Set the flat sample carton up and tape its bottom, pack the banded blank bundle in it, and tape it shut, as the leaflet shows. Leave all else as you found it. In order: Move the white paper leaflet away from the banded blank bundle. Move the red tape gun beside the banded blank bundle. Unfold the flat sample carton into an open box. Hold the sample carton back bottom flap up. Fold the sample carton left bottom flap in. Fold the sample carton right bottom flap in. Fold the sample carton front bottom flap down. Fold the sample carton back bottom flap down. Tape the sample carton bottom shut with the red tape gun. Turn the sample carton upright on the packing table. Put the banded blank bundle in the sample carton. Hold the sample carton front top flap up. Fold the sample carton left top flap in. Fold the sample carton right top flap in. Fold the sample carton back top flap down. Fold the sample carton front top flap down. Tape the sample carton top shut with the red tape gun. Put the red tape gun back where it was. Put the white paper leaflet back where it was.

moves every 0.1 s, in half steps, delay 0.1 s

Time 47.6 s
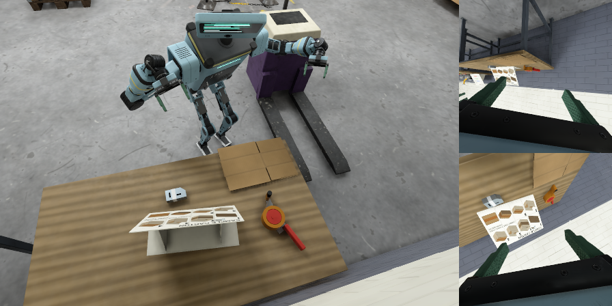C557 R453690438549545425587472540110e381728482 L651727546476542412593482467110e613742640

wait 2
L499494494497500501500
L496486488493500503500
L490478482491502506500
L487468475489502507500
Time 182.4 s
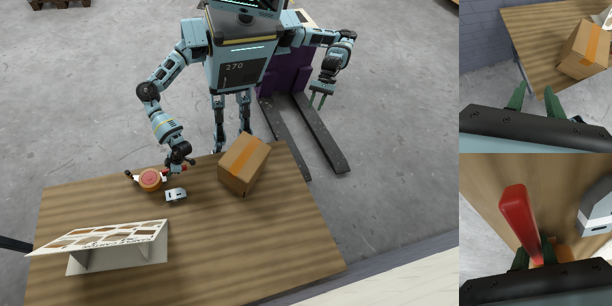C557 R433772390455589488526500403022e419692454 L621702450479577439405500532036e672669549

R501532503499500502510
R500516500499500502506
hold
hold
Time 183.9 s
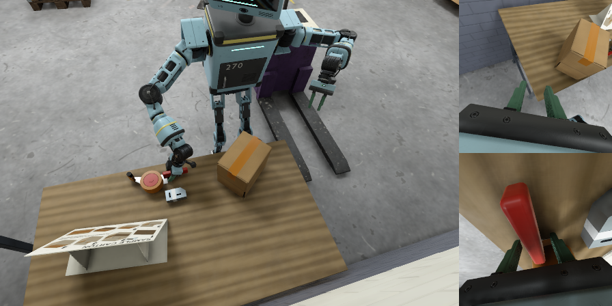C557 R435772390455588488526500403056e419692454 L619705449474575440408499539026e672670549

R539438510503500492500 L480552483490534508495e499512490
R545448512507500481500 L480552483490534508500
R554454512509500470500 L480550483489534510495
R555458514511500467500 L479552484491534511500
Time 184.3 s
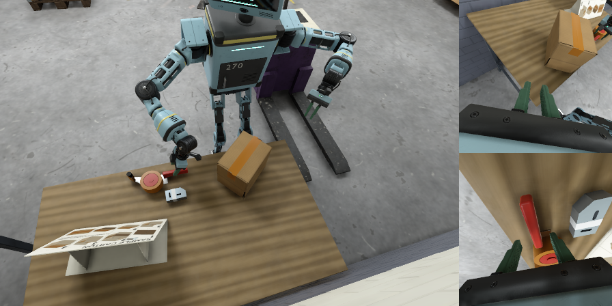C557 R445760393464593491526500403056e416688455 L615716445454569444421497561016e671674545

R558458513512498465500 L479552484492534509495
R558456513512498465500 L479552484490534508500
R558456513511500464500e494484501 L481552486490534508497
R558456513511500464500e494484501 L482552487490534508500
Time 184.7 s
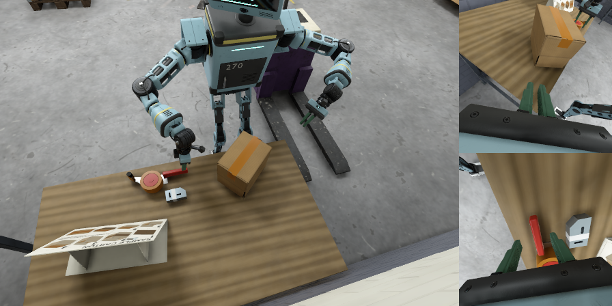C557 R457750395489599498527501404056e415685455 L611728442436562454439496579005e669682538

R560454514512498465500 L482552487490534508495
R559456516512498465500 L482554487490534508500
R558452513511500464503 L482546487490532508500
R558454513511500464500 L488528493494520506500
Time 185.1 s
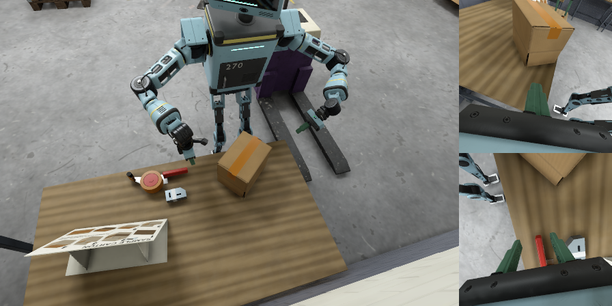C557 R470740398516599506528502404056e414684455 L607739439422554468461499592000e664693528

R557454515512498465500
R557452515512498465500
R557452515512500465500
R558452513511500464500
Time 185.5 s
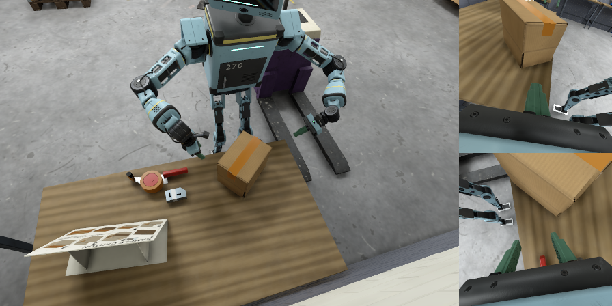C557 R483730401540590514529502404059e415685455 L606741438420552472467500594000e663694527

R556450512511498464500
R555448514512498465500
R557450515512498465500e508506495
R555450514511500464500
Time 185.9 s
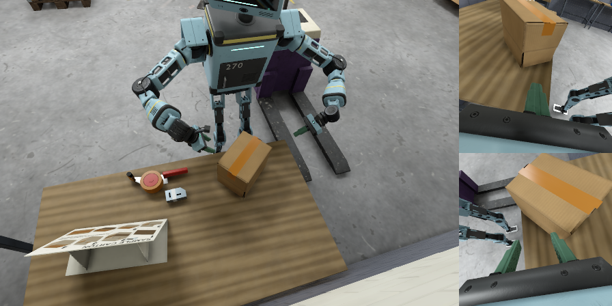C557 R495719404562575522530502405059e417686454 L606741438420553472467500594000e663694527

R554448512511500464500
R555446514511498464500
R554448512512498465500
R554448512512500465500
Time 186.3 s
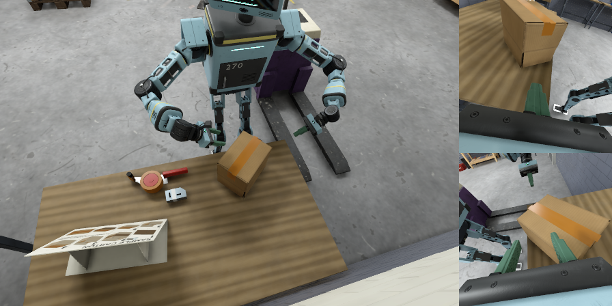C557 R507708407579555527532501405059e420690453 L606741438420553472467500594000e663694527

R554446512511500464500
R552446511511498464500
R552446511511498464500e523522493
R552446511512500465500
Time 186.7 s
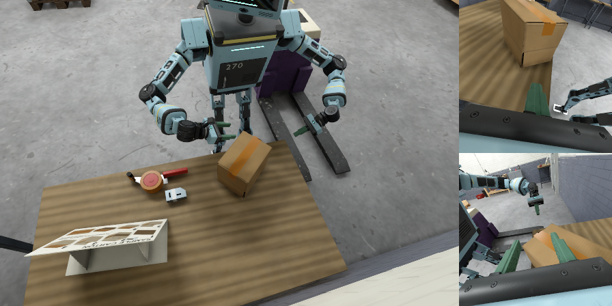C557 R519696409590529532533501406059e424695451 L606741438420553472467500594000e663694527

R547450511510500469500
R528468508506500480500
R508488503503500492500
hold
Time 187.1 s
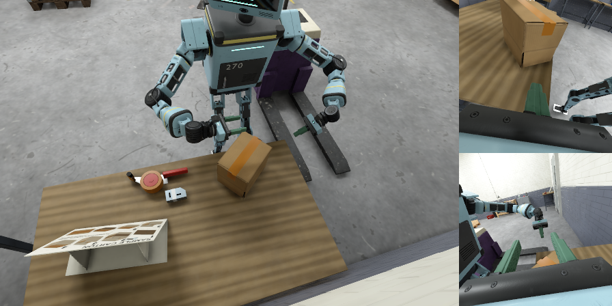C557 R527688411594511533533500406059e428699451 L606741438420553472467500594000e663694527

R500502500
hold
hold
hold
R500502500
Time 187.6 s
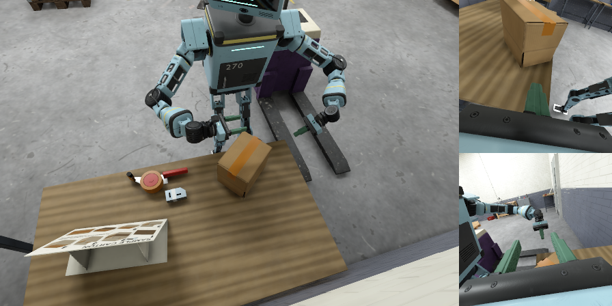C557 R527688411594510533533500406059e428699451 L606741438420553472467500594000e663694527

hold
hold
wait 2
B500497502
B500494504
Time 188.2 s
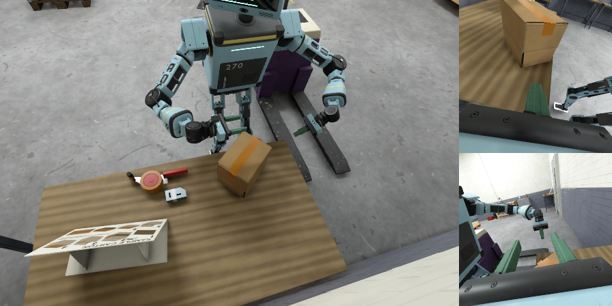C557 R527688411594510533533500406059e428699451 L606741438420552472467500594000e663694527

L498500499 B501491507
B501489509
B501486511
B501483512
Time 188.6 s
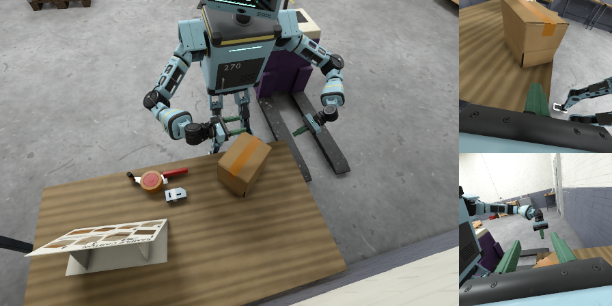C557 R526688409593510535535500406059e426699446 L604741439421553470464500593000e659694529

B501480514
B502478516
B502476519
B502473521
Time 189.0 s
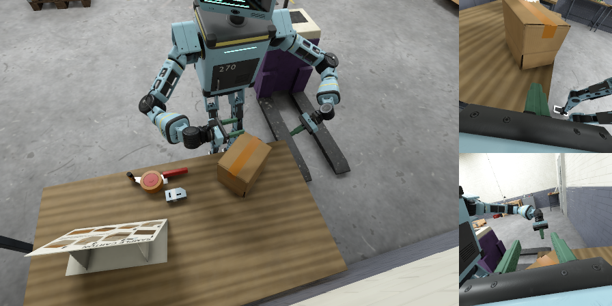C557 R524688406591510540540500408059e422699438 L600741439422553466460500592000e651694532

B502471522
B503469522
B503468524
B503466525
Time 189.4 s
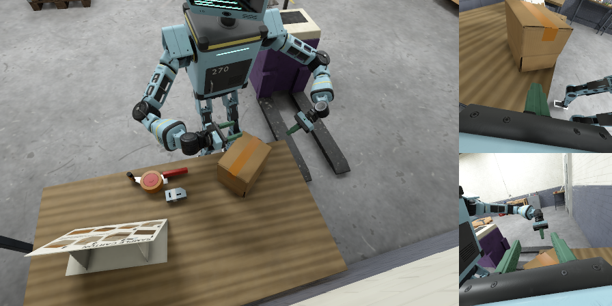C557 R520688401588510546546500411059e417699427 L595741440425553461454500589000e639694536

B503464527
B503463528
B503462529
R500500500 B503462529
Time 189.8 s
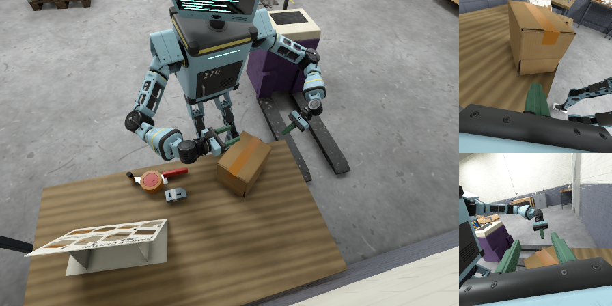C557 R517688395584510553553500416059e412699412 L588741440428553454446500584000e624694539

B503461529
B503460530
B504461530
B504460530
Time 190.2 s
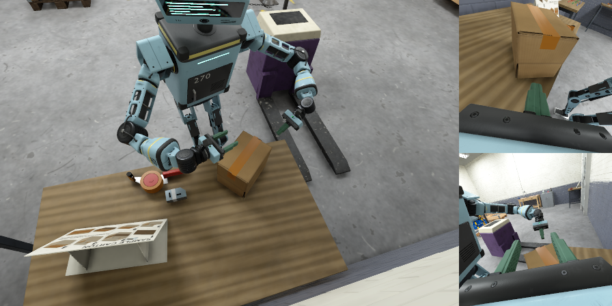C557 R515688389579510561561500421059e408699396 L581741440433553448439500579000e608694542

B503460529
B503461529
B503462529
B503463528
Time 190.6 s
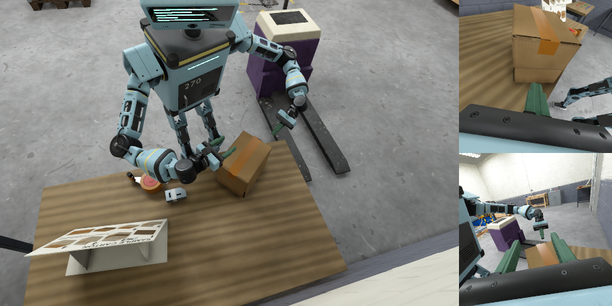C557 R512688382573510567568500426059e406699380 L574741439438553442432500574000e591694543

B503464527
B503465526
B503466526
B503468524
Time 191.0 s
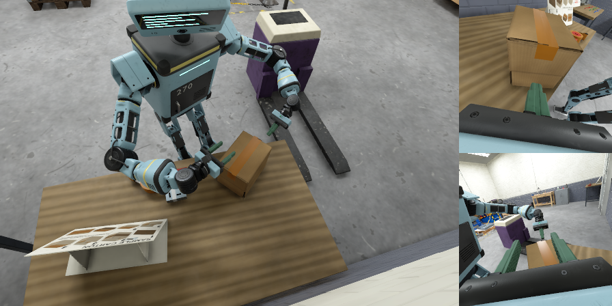C557 R511688376568510573573500432059e405699365 L568741437442553437426500568000e577694542

B503470522
B502472521
B502474520
B502477518
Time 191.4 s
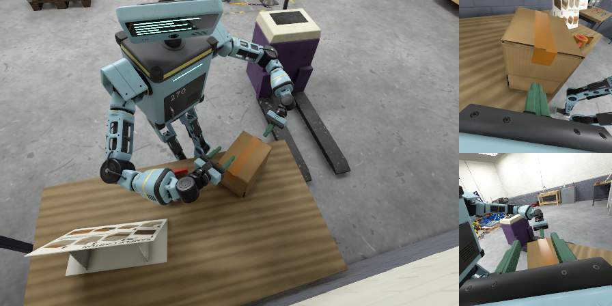C557 R510688371563510577578500437059e405699353 L563741435447553434422500563000e565694541

B501479516
B501481514
B501484512
B501487509
